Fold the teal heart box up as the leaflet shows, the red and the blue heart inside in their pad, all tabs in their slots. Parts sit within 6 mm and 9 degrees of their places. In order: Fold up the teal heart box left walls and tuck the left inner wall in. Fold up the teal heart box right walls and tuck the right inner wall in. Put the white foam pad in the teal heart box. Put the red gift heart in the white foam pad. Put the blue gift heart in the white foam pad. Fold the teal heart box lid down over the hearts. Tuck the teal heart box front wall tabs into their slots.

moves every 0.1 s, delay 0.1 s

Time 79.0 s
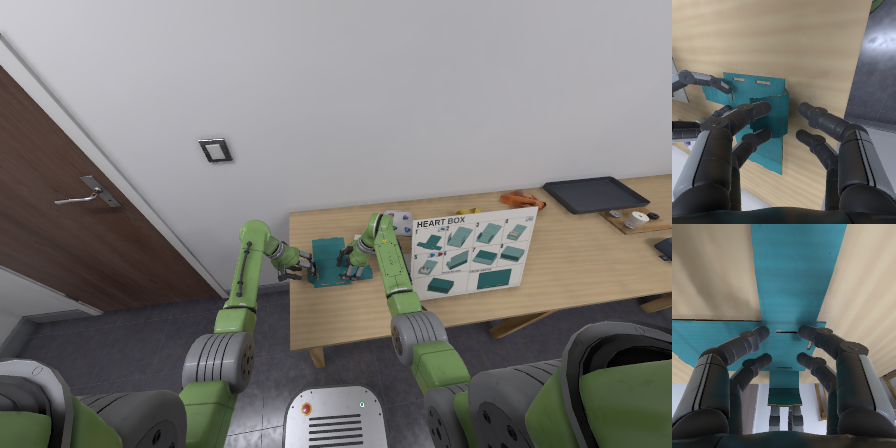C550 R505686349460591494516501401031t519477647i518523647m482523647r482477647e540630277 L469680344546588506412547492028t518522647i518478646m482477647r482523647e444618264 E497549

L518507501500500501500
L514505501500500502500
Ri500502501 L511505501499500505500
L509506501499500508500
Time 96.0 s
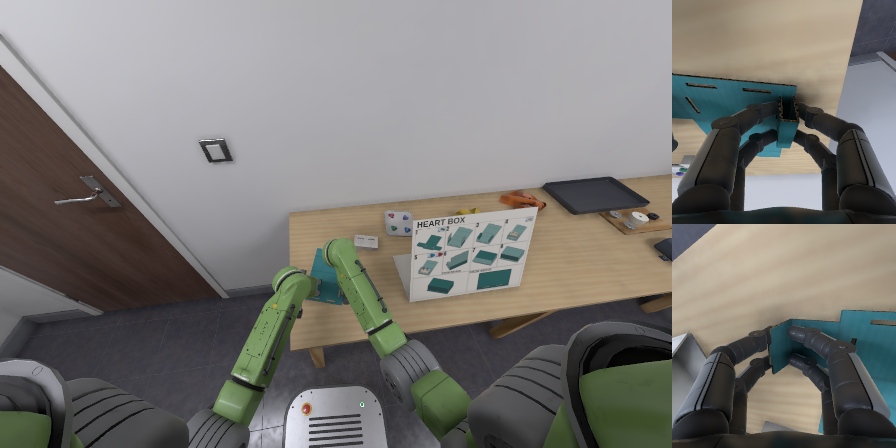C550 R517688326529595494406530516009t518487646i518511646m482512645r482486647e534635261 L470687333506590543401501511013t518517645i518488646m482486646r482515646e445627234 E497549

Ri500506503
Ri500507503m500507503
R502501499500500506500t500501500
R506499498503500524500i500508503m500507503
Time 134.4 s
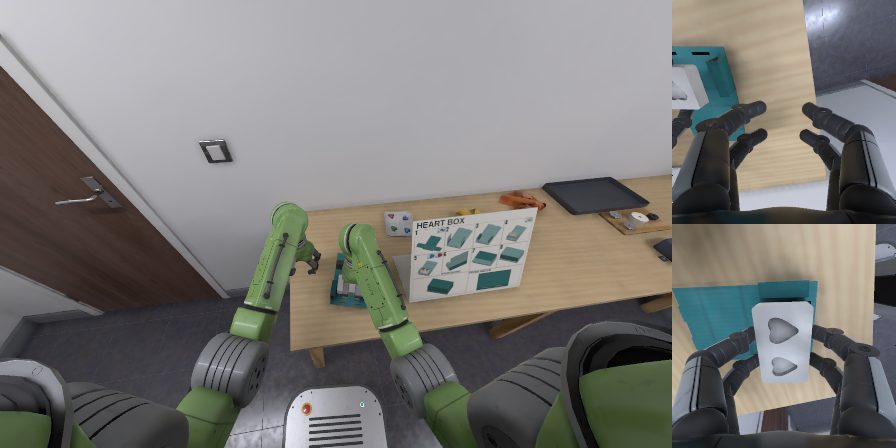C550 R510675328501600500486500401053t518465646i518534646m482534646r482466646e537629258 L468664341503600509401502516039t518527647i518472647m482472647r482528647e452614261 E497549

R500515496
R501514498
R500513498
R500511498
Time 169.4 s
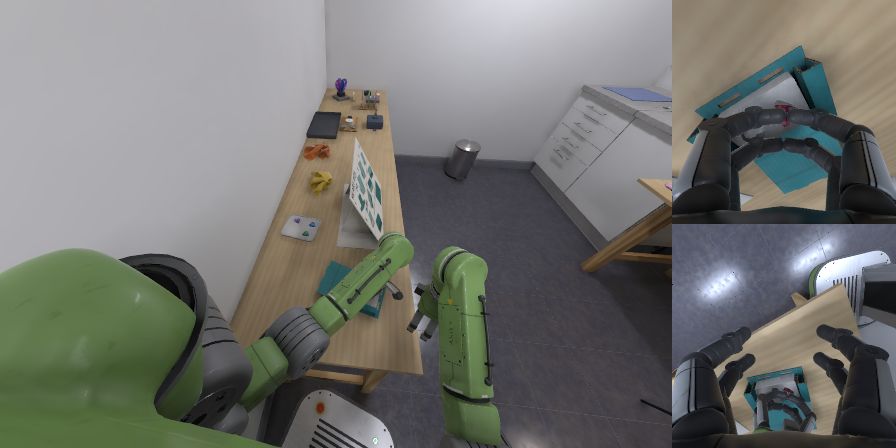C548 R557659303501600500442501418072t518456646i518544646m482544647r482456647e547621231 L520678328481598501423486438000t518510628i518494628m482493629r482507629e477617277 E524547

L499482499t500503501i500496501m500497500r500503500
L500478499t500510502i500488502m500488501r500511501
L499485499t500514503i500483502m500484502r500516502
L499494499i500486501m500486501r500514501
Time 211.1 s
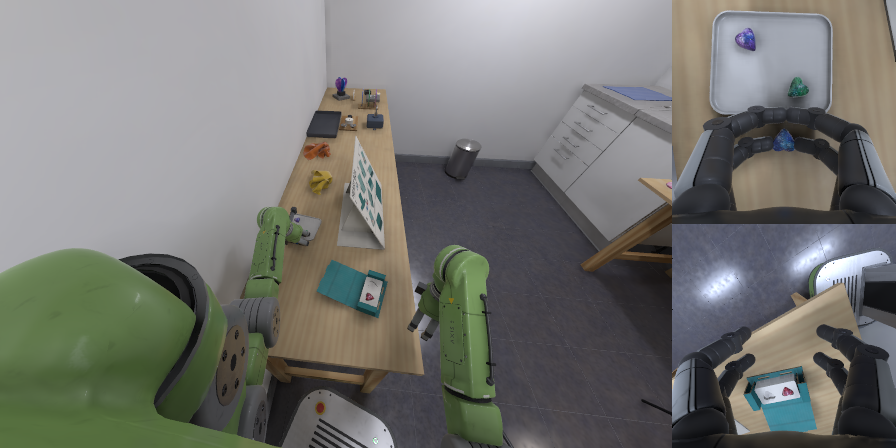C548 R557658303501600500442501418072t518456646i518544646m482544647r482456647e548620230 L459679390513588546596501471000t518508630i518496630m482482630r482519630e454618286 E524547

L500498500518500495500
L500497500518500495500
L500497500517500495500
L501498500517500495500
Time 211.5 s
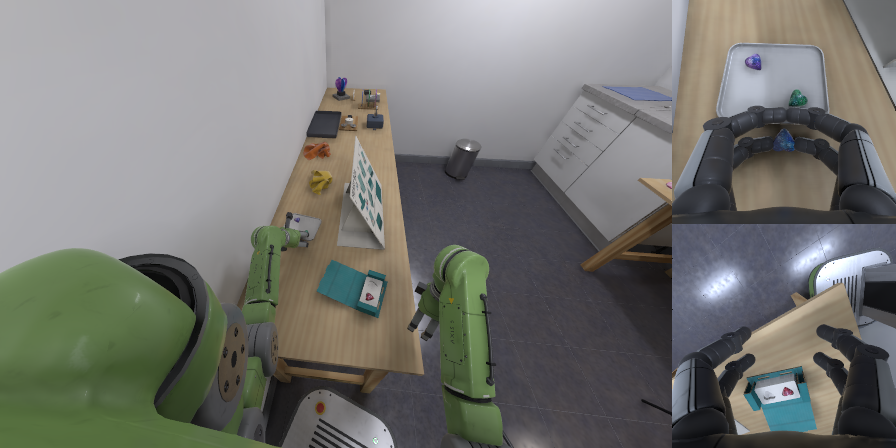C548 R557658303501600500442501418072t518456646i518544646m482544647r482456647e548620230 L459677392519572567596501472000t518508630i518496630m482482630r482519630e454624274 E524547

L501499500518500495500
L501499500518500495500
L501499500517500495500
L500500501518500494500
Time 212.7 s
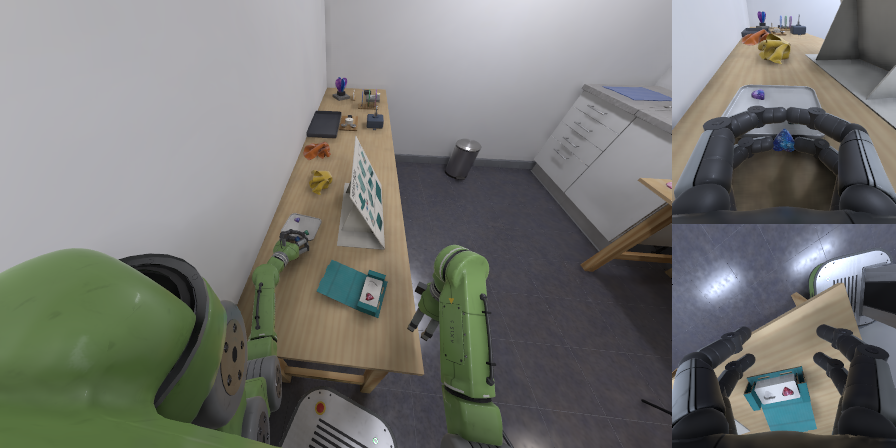C548 R557658303501600500442501418072t518456646i518544646m482544647r482456647e548620230 L460677393526527593596501473000t518508630i518496630m482482630r482519630e455640262 E524547

hold
hold
L499500499
hold
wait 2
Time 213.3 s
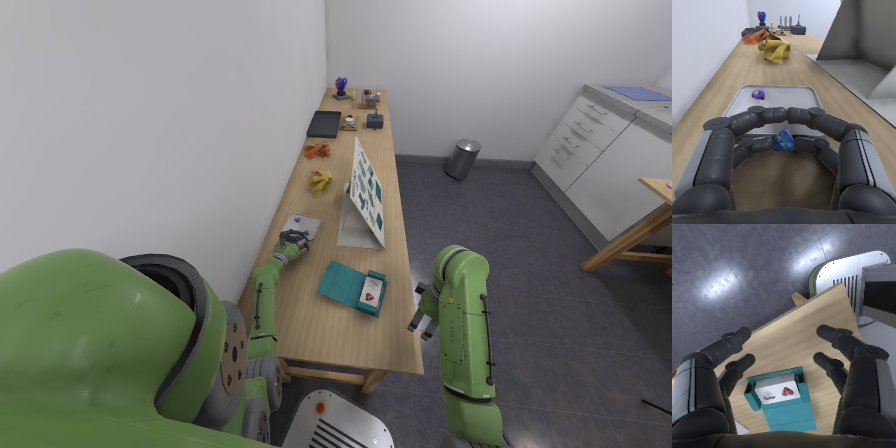C548 R557658303501600500442501418072t518456646i518544646m482544647r482456647e548620231 L460677394526527593596501473000t518508630i518496630m482482630r482519630e455641262 E524547

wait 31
L501500501501500500500t500496497i500507496m500507497r500493497
L501501502t500494496i500511493m500510495r500490495
L500500501501500499500t500500498i500503497m500506497r500494497
Lt500511501i500488500m500497500r500502500
Lt500518502i500478501m500491501r500508501
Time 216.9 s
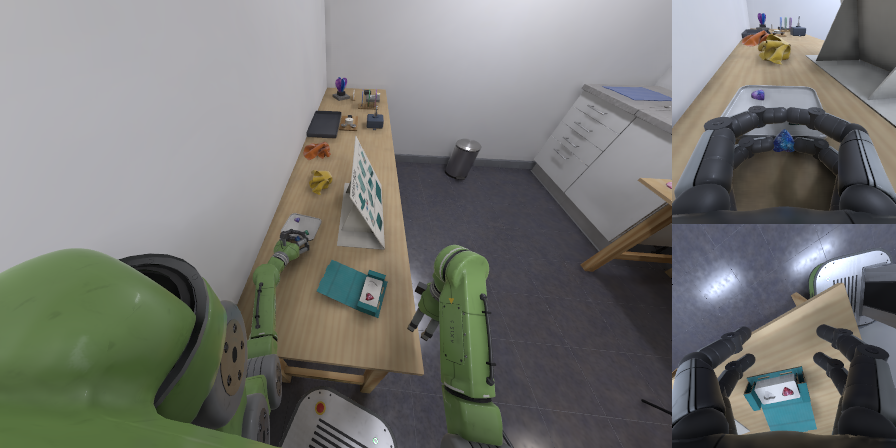C548 R557658303501600500442501418072t518456646i518544646m482544647r482456647e548620230 L460677394526526593596501473000t518508630i518496630m482482630r482518630e455641263 E524547

Lt500517502i500478502m500491501r500509501
Lm500492501r500508501
Li500494500m500497500r500503500
hold
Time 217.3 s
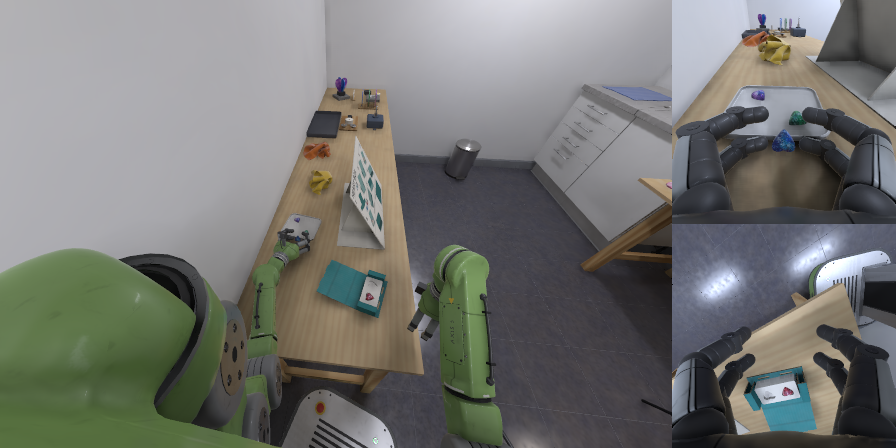C548 R557658303501600500442501418072t518456646i518544646m482544647r482456647e548620231 L460677394526525593596500473035t518526632i518475631m482474631r482526630e455641263 E524547

Lt500500499
hold
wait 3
L500496499499500501500
L500492499
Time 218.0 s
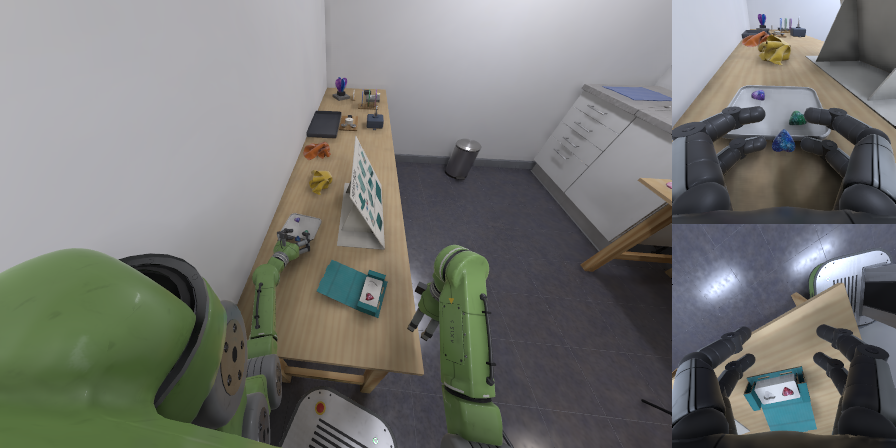C548 R557658303501600500442501418072t518456646i518544646m482544647r482456647e548620231 L460677394526525593596500473038t518527631i518473631m482473630r482527630e455641263 E524547

L502492503
L503494508
L504496512
L505498513
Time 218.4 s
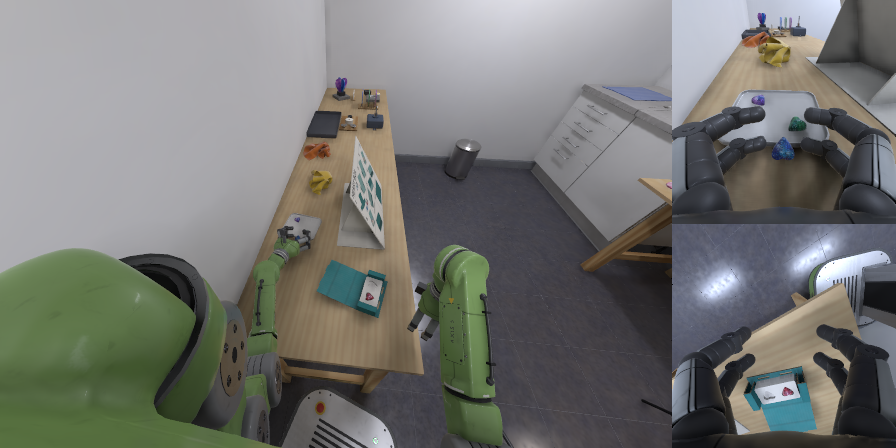C548 R557658303501600500442501418072t518456646i518544646m482544647r482456647e548620231 L461675396526526593596501473038t518527631i518473631m482473630r482527630e455640264 E524547

L503499508
hold
hold
Lt500497500i500503500m500503500r500497500
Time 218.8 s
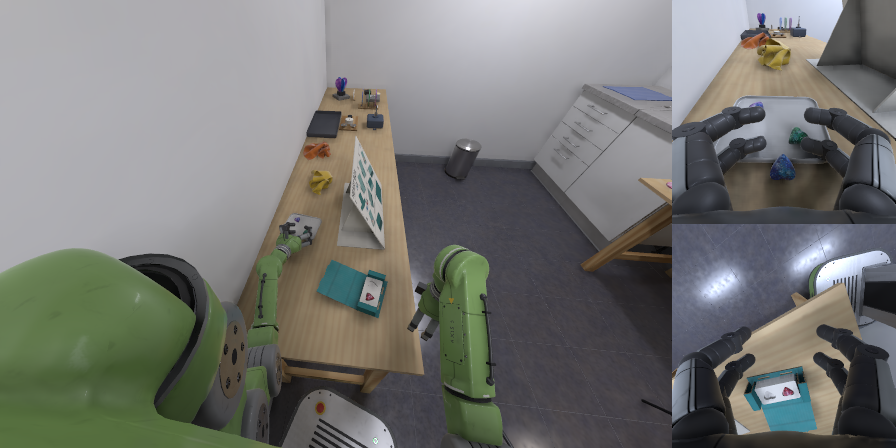C548 R557658303501600500442501418072t518456646i518544646m482544647r482456647e548620230 L462674400526526593596501472038t518527631i518473631m482473630r482527630e454640267 E524547

Lt500495500i500505500m500505500r500495500
Lt500495500i500505500
Li500505500m500505500r500495500
Lt500498500i500505500m500505500r500495500
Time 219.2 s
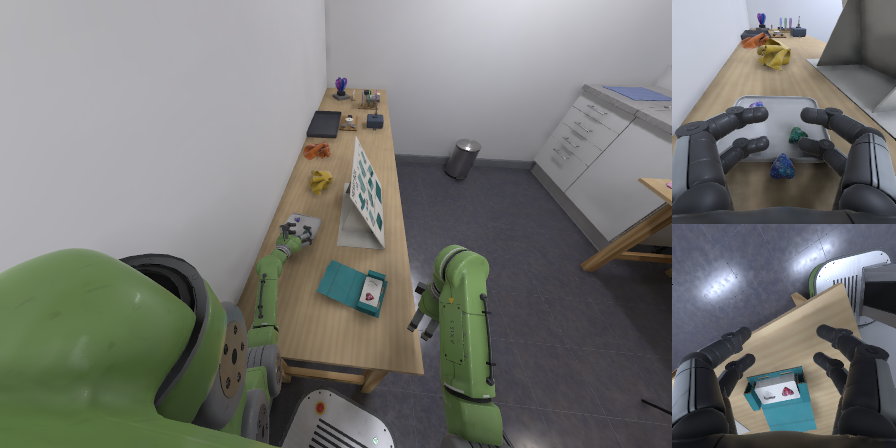C548 R557658303501600500442501418072t518456646i518544646m482544647r482456647e548620231 L462674400526526593596501473030t518523631i518477631m482477630r482523630e454640268 E524547

Lt500498500i500505500m500505500r500495500
Lt500497500i500505500m500505500r500495500
Lt500497500i500505500m500505500r500495500
Lt500496500i500505500m500505500r500495500
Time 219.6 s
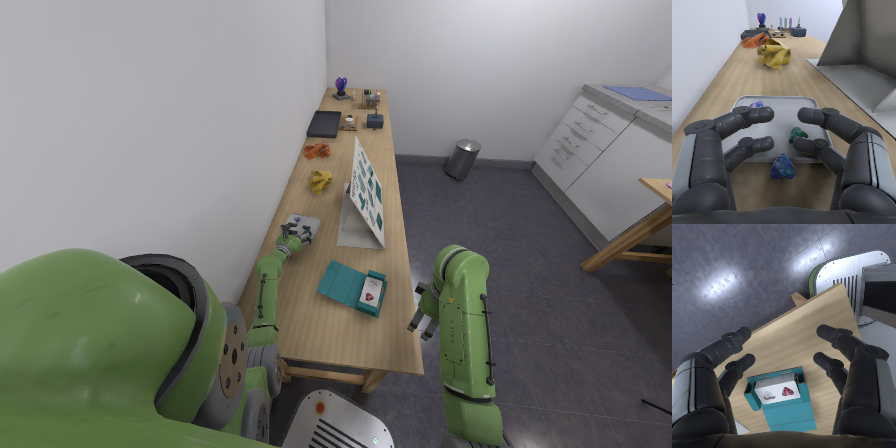C548 R557658303501600500442501418072t518456646i518544646m482544647r482456647e548620230 L462674400526526593596501473021t518520631i518483631m482482630r482518630e454640268 E524547

Lt500496500i500505500m500505500r500495500
Lt500496500i500505500m500505500r500495500
Lt500496500
Lt500496500
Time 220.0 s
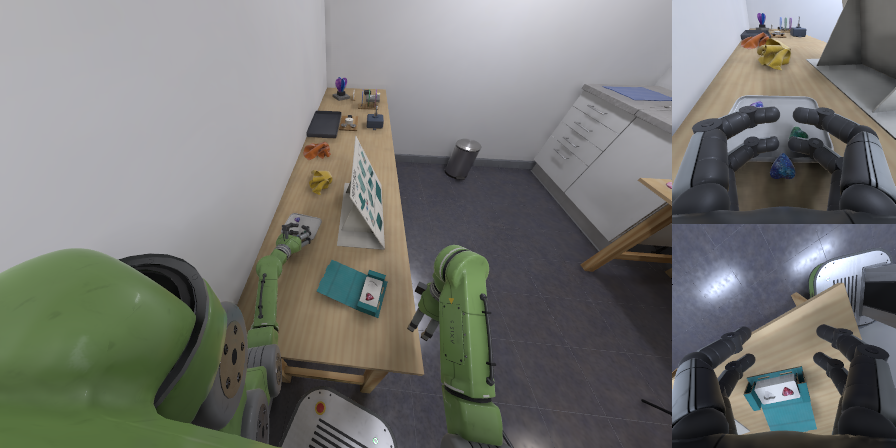C548 R557658303501600500442501418072t518456646i518544646m482544647r482456647e548620230 L462674400526526593596501473011t518515631i518489631m482488630r482512630e454640268 E524547

Lt500495500
Lt500497498i500505497m500506497r500495497
Lt500499500i500499500m500501500r500499500
L500499498t500499500i500499501m500499501r500501501
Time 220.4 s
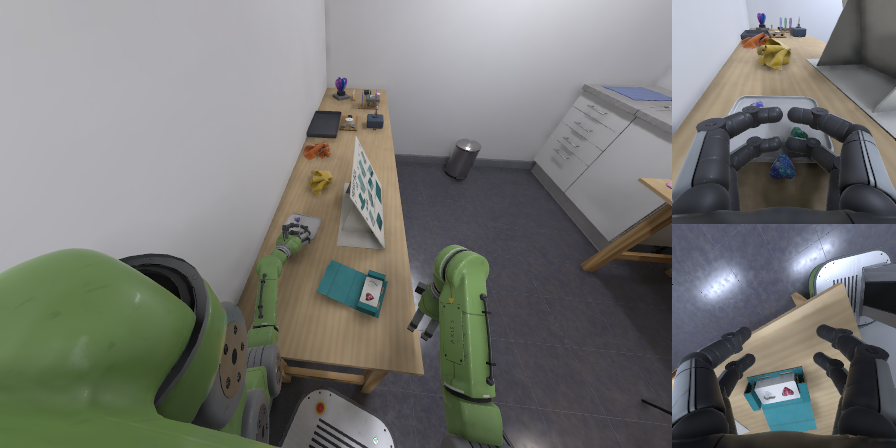C548 R557658303501600500442501418072t518456646i518544646m482544647r482456647e548620230 L462674400526526593596501473003t518510630i518491630m482491630r482509630e454640268 E524547

L499499496
L498499493r500501501
L498499491
L498498491500500500500
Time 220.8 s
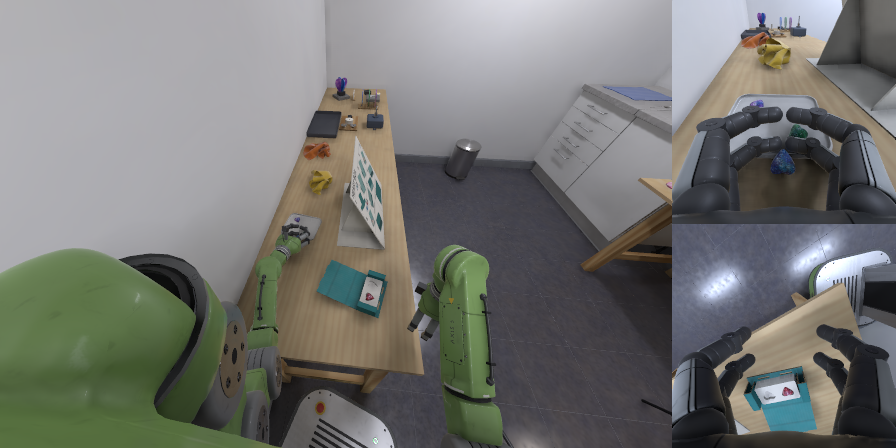C548 R557658303501600500442501418072t518456646i518544646m482544647r482456647e548620230 L461675398526527593596501473003t518509630i518491631m482491631r482509631e454640266 E524547

L498499491
L498499491
L498499490
L497499490
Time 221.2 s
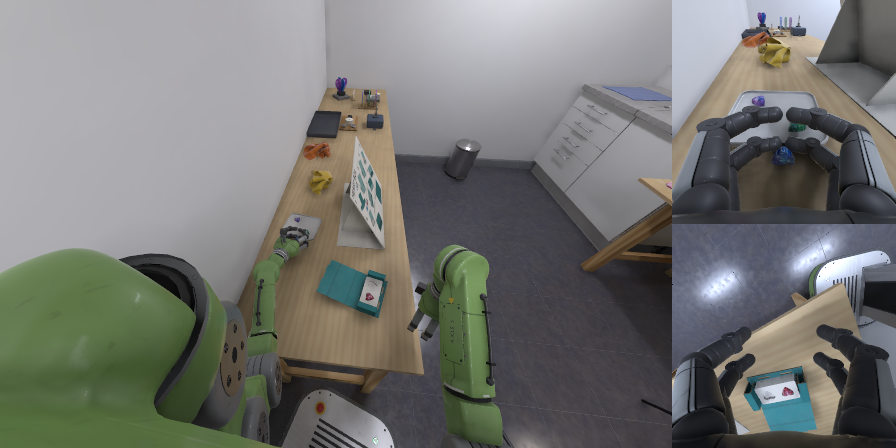C548 R557658303501600500442501418072t518456646i518544646m482544647r482456647e548620231 L460674395526527593596501473003t518509630i518491631m482490631r482509631e455640263 E524547

L497499491498500500500
L498498492497500501500
L499498495498500501500
hold
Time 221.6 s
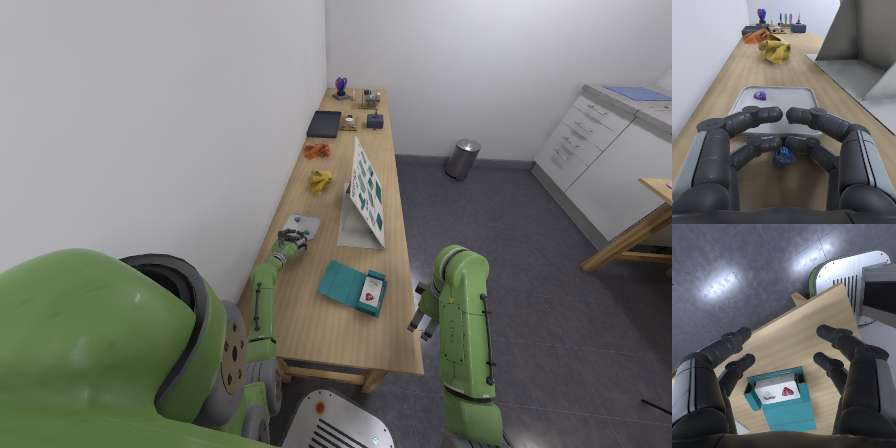C548 R557658303501600500442501418072t518456646i518544646m482544647r482456647e548620231 L459674391526529592596501473003t518509630i518491631m482490631r482509631e455639260 E524547

hold
L500499497499500500500
L499499494498500501500
L498498493498500501500
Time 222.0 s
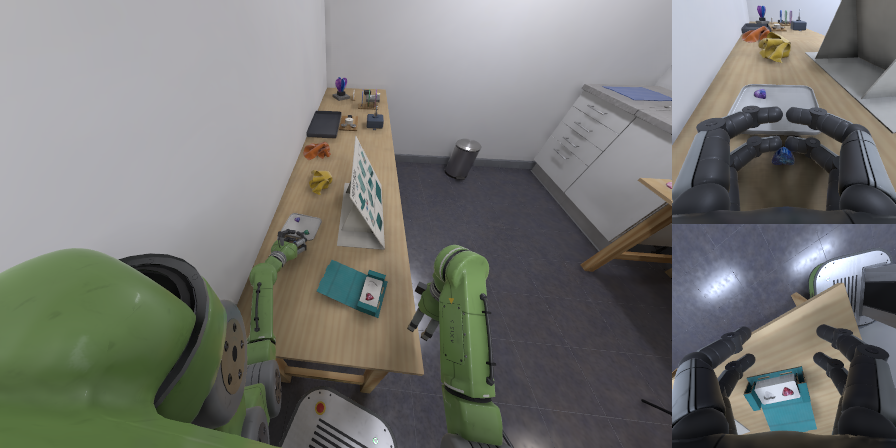C548 R557658303501600500442501418072t518456646i518544646m482544647r482456647e548620230 L459674390526531592596501473003t518509630i518491631m482490631r482509631e455638259 E524547

L499497494498500500500
L499498494498500500500
L498499495498500501500
L499499496
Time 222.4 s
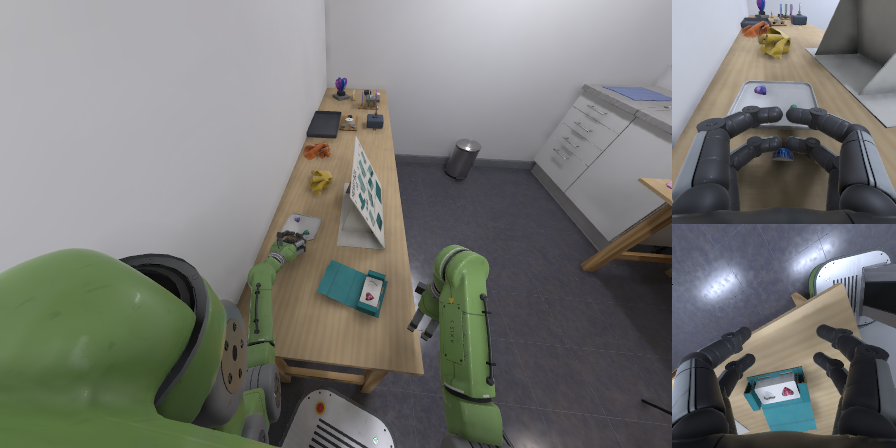C548 R557658303501600500442501418072t518456646i518544646m482544647r482456647e548620231 L458674388526534591596501473003t518509630i518491631m482490631r482509631e456637257 E524547

hold
hold
hold
hold
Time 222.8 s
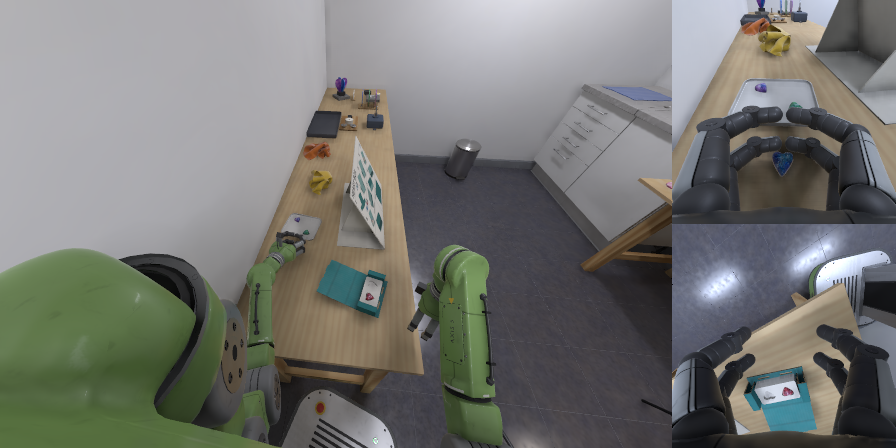C548 R557658303501600500442501418072t518456646i518544646m482544647r482456647e548620231 L458674387525535590596501473003t518509630i518491631m482490631r482509631e456637257 E524547

L503497506489502503500t500506500i500495500m500495500r500505500
L505495513478504507500t500511501i500489500m500489500r500511500
L504494511472507512500t500515501i500485500m500485500r500515500
L503496505469510515500t500511501
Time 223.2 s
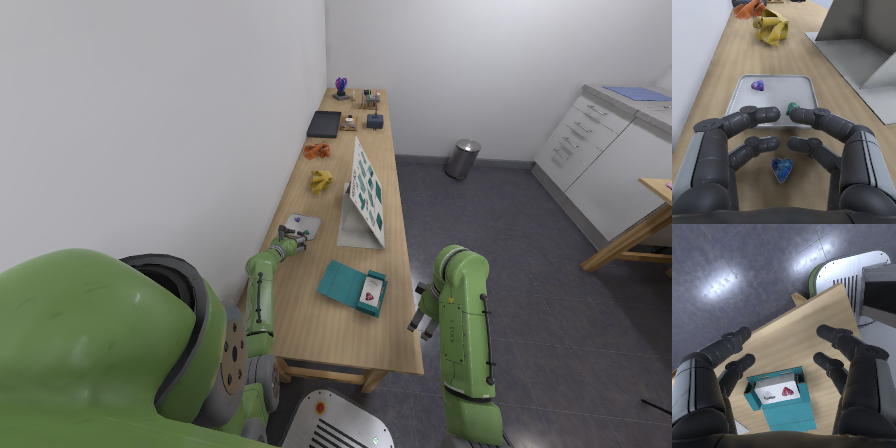C548 R557658303501600500442501418072t518456646i518544646m482544647r482456647e548620231 L460673390526550583595501469012t518515631i518486631m482486631r482514631e455632263 E524547

L502497499469513516500
L502497496470516517500
L502497494474521517500t500500499
L501497494479525517500t500500499
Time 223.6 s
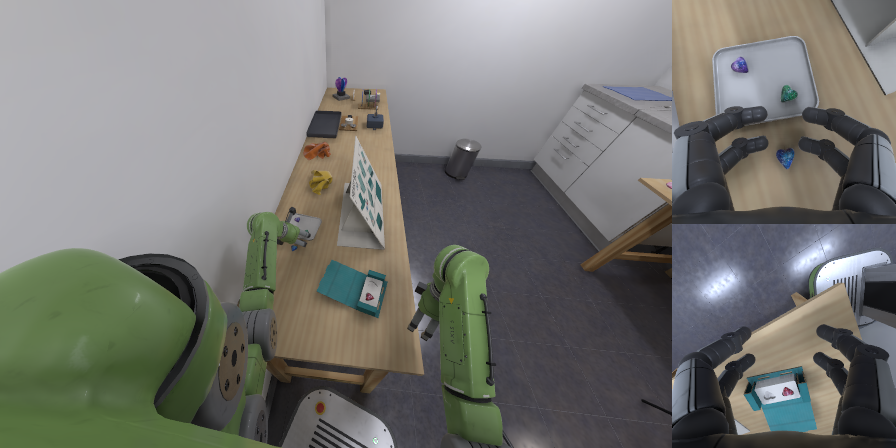C548 R557658303501600500442501418072t518456646i518544646m482544647r482456647e548620230 L460674389522585548587506450035t518526632i518475631m482475631r482525631e453620283 E524547

L501497495485529516500
L501498496490533514500
L500499496494535511500
L498499497497535510500
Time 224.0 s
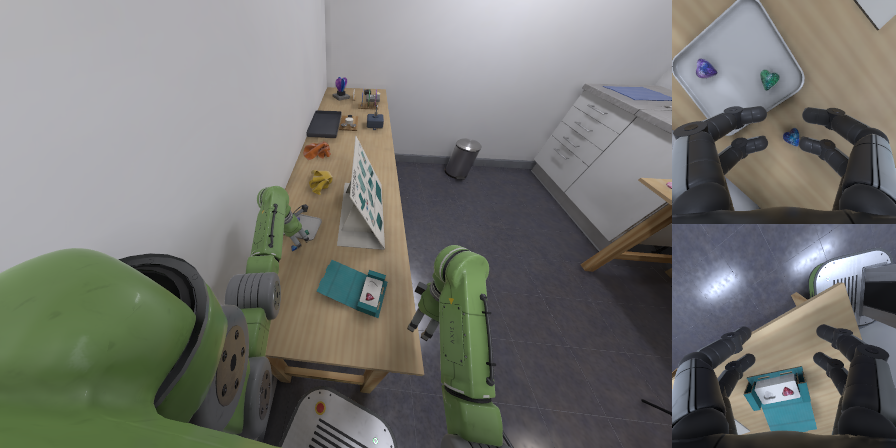C548 R557658303501600500442501418072t518456646i518544646m482544647r482456647e548620230 L459674386512597519556509418035t518526631i518475631m482475631r482525631e454612298 E524547

L498499497500535509500
L498499497501536507500
L497499498501536507500
L497500498501536507500
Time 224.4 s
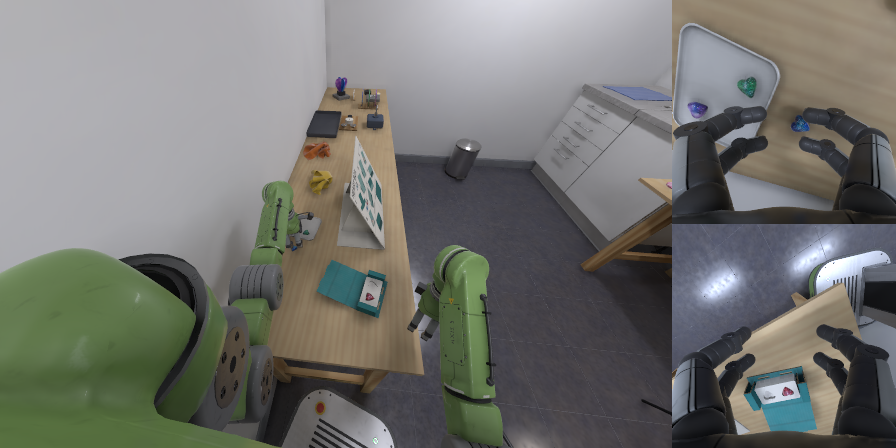C548 R557658303501600500442501418072t518456646i518544646m482544647r482456647e548620230 L457674384507599512504512401035t518526631i518475631m482475631r482525631e455612302 E524547

L497501498502536507500
L497501498502535507500
L497502497502535507500
L497503497502536507500
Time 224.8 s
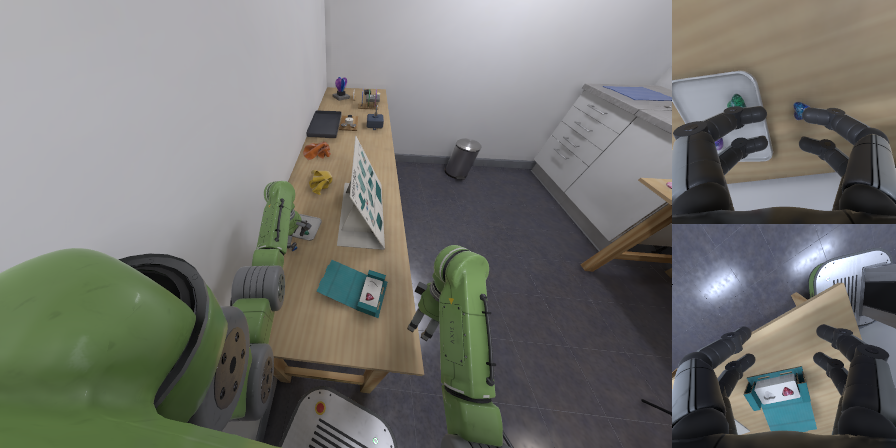C548 R557658303501600500442501418072t518456646i518544646m482544647r482456647e548620230 L455675384503599512450512414035t518526631i518475631m482475631r482525631e455614302 E524547

L497503497501536507500
L497503498501535507500
L497503498502532506500
L498502498502527505500
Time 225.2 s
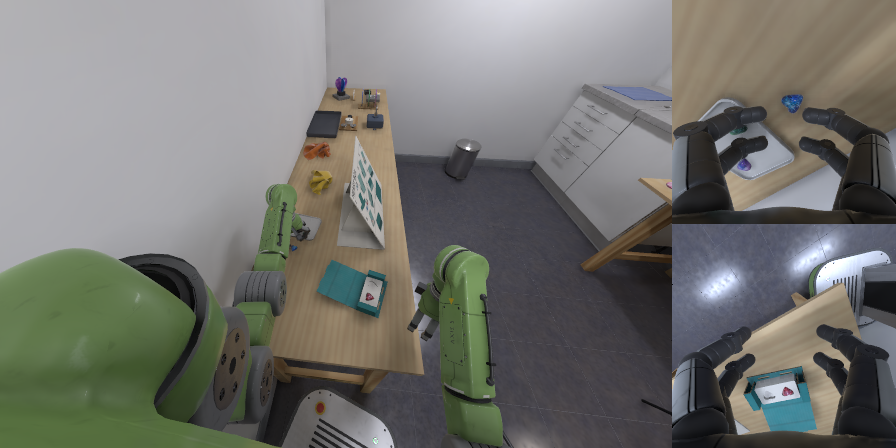C548 R557658303501600500442501418072t518456646i518544646m482544647r482456647e548620230 L453676384500599513412506453035t518526631i518475631m482475631r482525631e456617300 E524547

L499501498501516504500
hold
L500499499500501500500
hold
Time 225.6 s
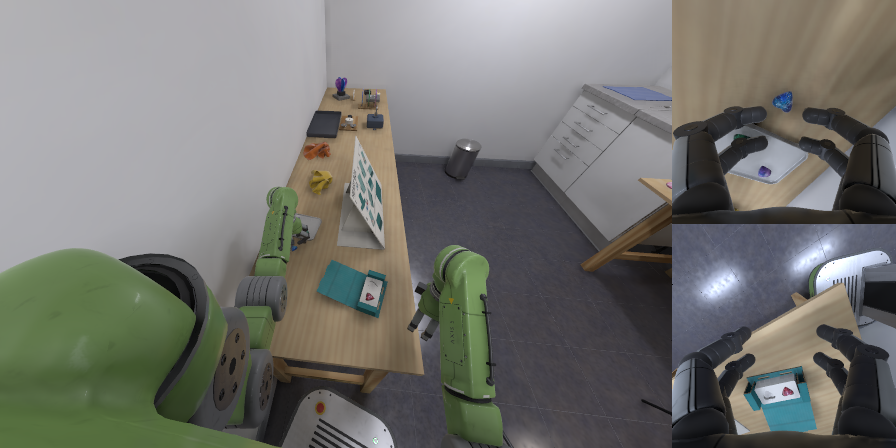C548 R557658303501600500442501418072t518456646i518544646m482544647r482456647e548620230 L452677384498599515403501477035t518526631i518475631m482475631r482525631e456619299 E524547

hold
L500504498503495501500
L499509497505491502500
L500508497504493501500
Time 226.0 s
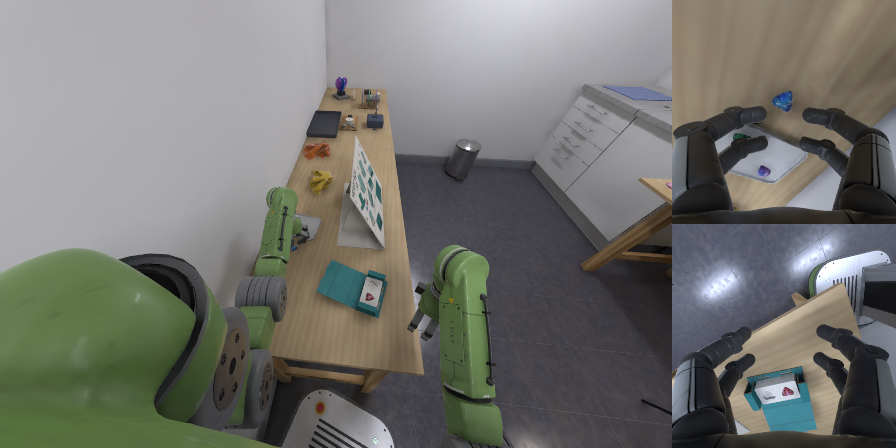C548 R557658303501600500442501418072t518456646i518544646m482544647r482456647e548620230 L452678384497599516403502475035t518526631i518475631m482475631r482525631e456620298 E524547

L500506498502497500500
L500506499
L500506499
hold
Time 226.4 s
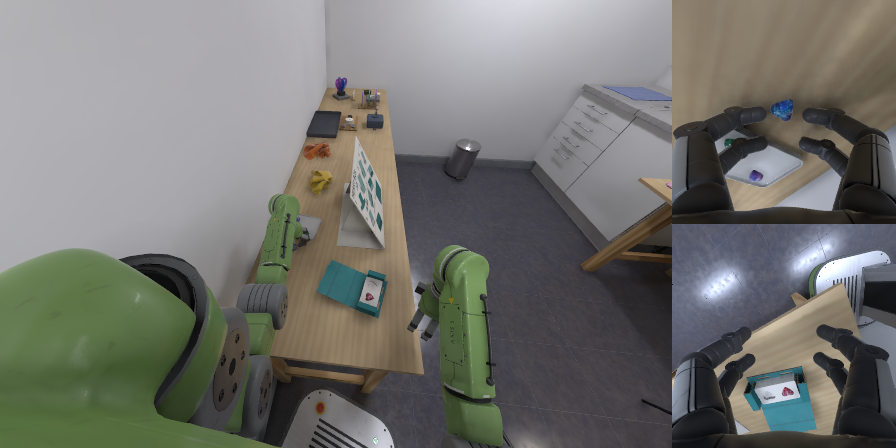C548 R557658303501600500442501418072t518456646i518544646m482544647r482456647e548620230 L451682384495598519405502469035t518526631i518475631m482475631r482525631e456622296 E524547

L500500499
hold
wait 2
L500500499
L500501500t500497500i500503500m500503500r500497500
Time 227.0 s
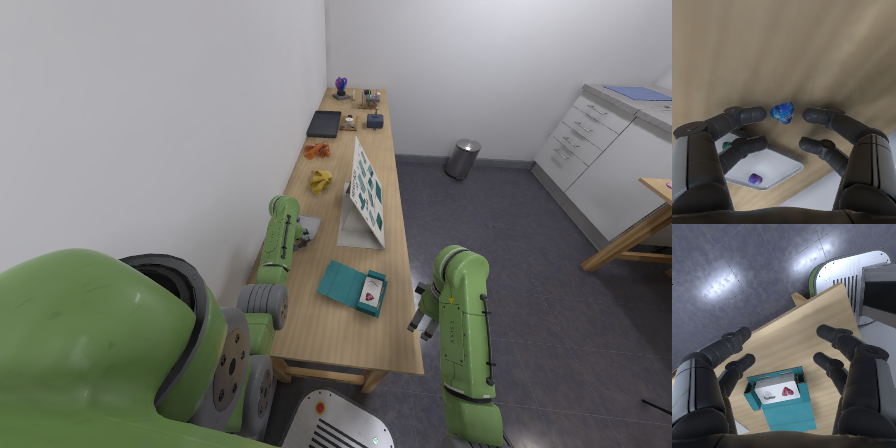C548 R557658303501600500442501418072t518456646i518544646m482544647r482456647e548620230 L451683384495598520405502469035t518526631i518475631m482475631r482525631e456623296 E524547

Lt500495500i500506500m500505500r500495500
Lt500495500i500505500m500505500r500495500
Li500505500m500505500r500495500
Lt500498500i500505500m500505500r500495500
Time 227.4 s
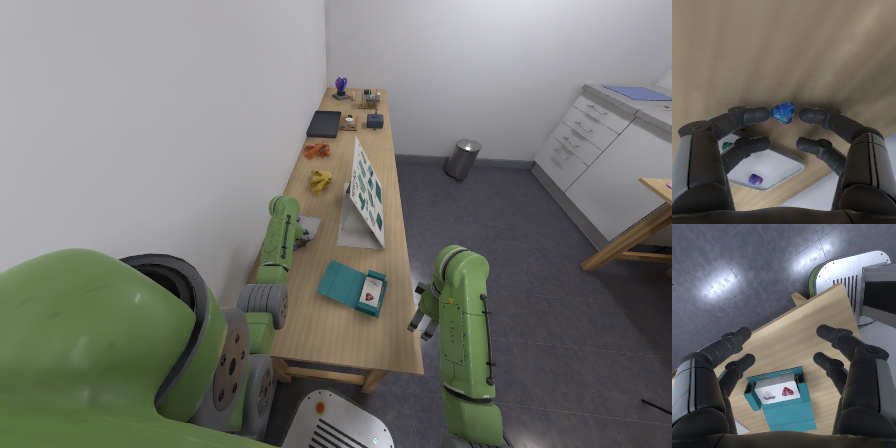C548 R557658303501600500442501418072t518456646i518544646m482544647r482456647e548620230 L451683384495598520405502469026t518521631i518479631m482479631r482521631e456623296 E524547

Lt500498500i500505500m500505500r500495500
L500501499t500497500i500505500m500505500r500495500
Lt500496500i500505500m500505500r500495500
Lt500501500i500499500m500505500r500495500
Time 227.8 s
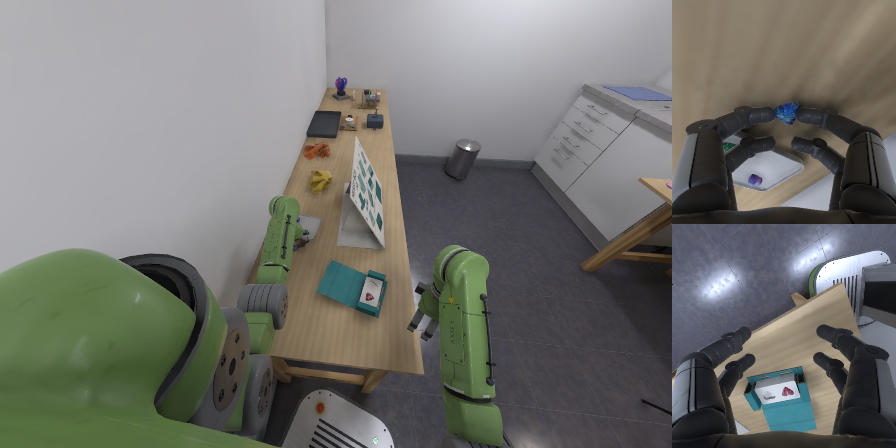C548 R557658303501600500442501418072t518456646i518544646m482544647r482456647e548620230 L451683384495598520405502469019t518519630i518484630m482484631r482516631e456623296 E524547

L501502499m500505500r500495500
Lm500505500r500495500
L500502499m500505500r500495500
Lt500501501m500506500r500495500
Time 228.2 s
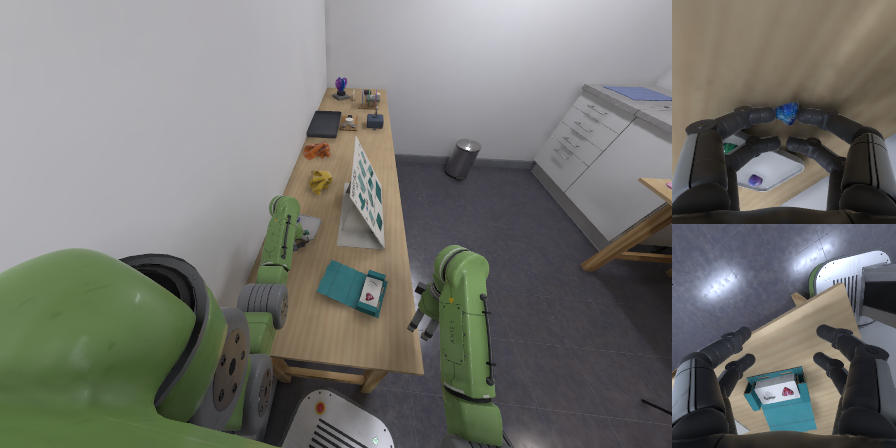C548 R557658303501600500442501418072t518456646i518544646m482544647r482456647e548620230 L452683384495598519405502469020t518519630i518484630m482490631r482510631e456623296 E524547

Lt500498500i500501500m500502498r500498498
L500502499t500496500i500503499m500502497r500498497
hold
Lt500496500i500504499m500503499r500497499
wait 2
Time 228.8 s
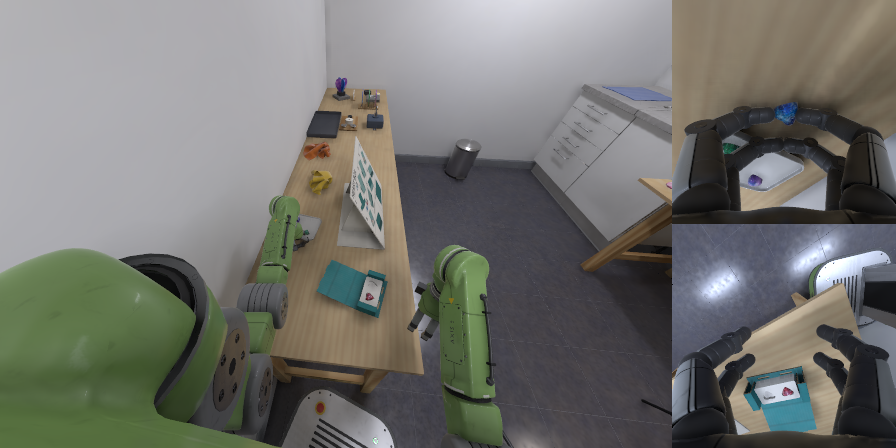C548 R557658303501600500442501418072t518456646i518544646m482544647r482456647e548620231 L451683385495598519405502469019t518518630i518483630m482493630r482506630e456623296 E524547

hold
L501500499
L500498499
L500495499
L501491499
L502486498500499500500
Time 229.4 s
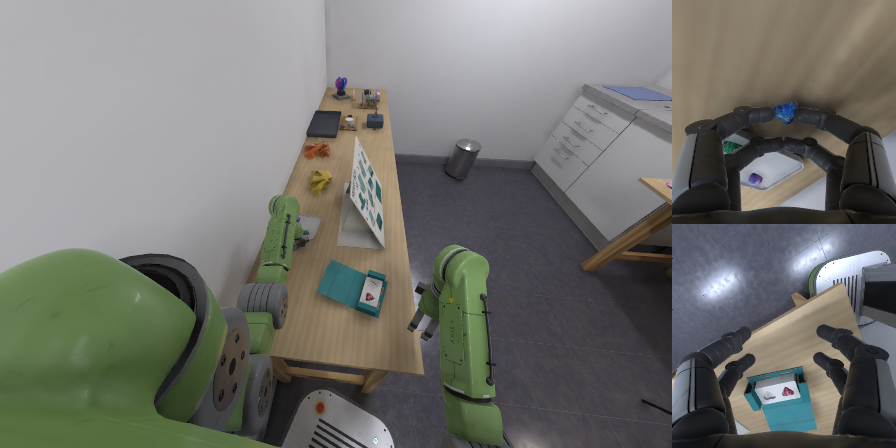C548 R557658303501600500442501418072t518456646i518544646m482544647r482456647e548620230 L451682384495598519405502469019t518517631i518483631m482494630r482506630e456623296 E524547

L504484495501497500500
L509486489501493500500
L515488483501489500500
L520490479501485499500
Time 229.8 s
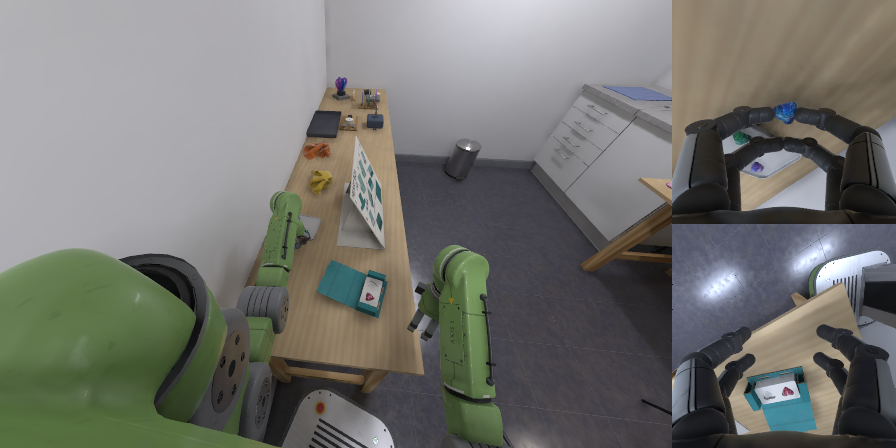C548 R557658303501600500442501418072t518456646i518544646m482544647r482456647e548620230 L454676381494598520408502462018t518517631i518483631m482494630r482506630e457621294 E524547

L523492476502483499500
L524494475502482499500
L525495475501482499500
L526495475501482499500
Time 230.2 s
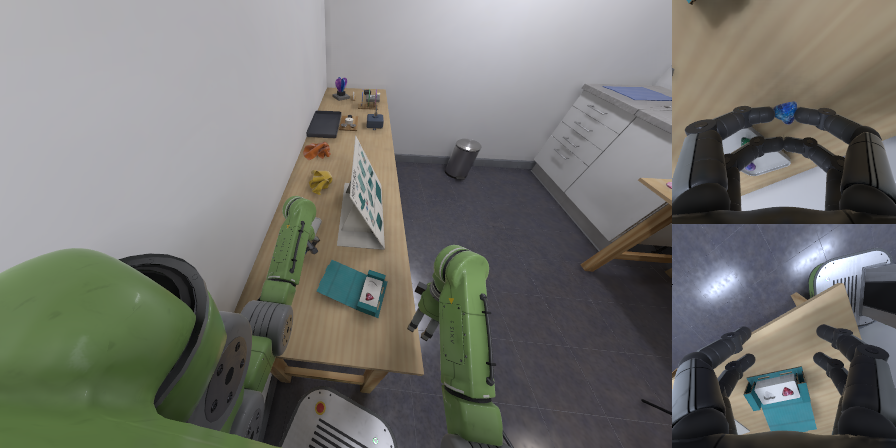C548 R557658303501600500442501418072t518456646i518544646m482544647r482456647e548620230 L464673371490597521421505439018t518517631i518483631m482494630r482506630e460621285 E524547

L527495476502482498500
L527495477502482498500
L528496478501483499500
L529497479501483499500
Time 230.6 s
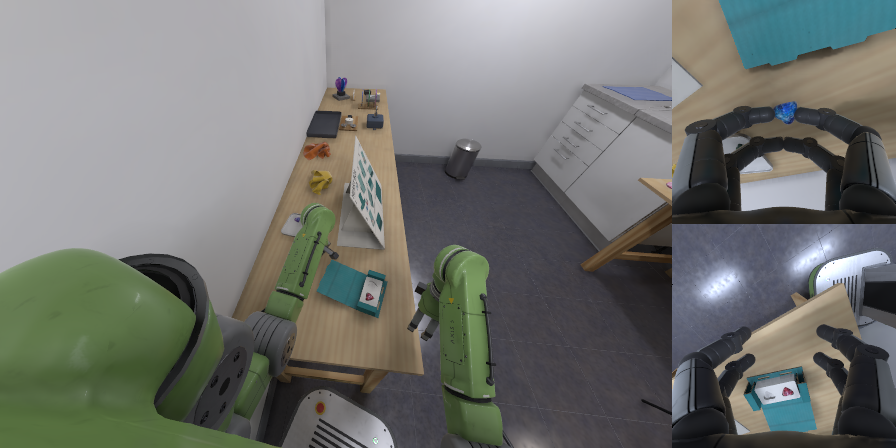C548 R557658303501600500442501418072t518456646i518544646m482544647r482456647e548620230 L476671360486597521440509420018t518517631i518483631m482494630r482506630e462620277 E524547

L529497480502482499500
L530496481502482498500
L531497482502482498500e508496500
Re500499500 L531498483501482499500e510500503
